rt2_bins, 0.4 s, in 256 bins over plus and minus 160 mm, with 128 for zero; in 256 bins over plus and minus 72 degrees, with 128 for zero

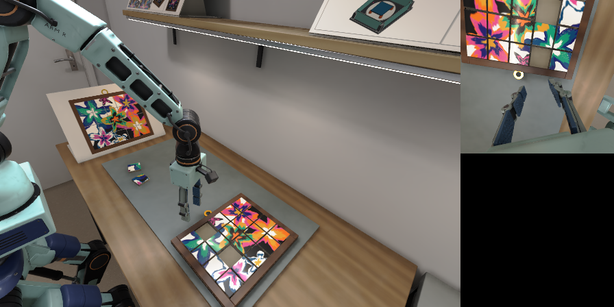R 418 -257 77, 0 0 -100, -91 -43 0, 58. Base. Camera 163 -657 598, 59 58 -56, 72 -69 6

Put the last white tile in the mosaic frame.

0 123 210 129 128 128 194 148 128 128 128
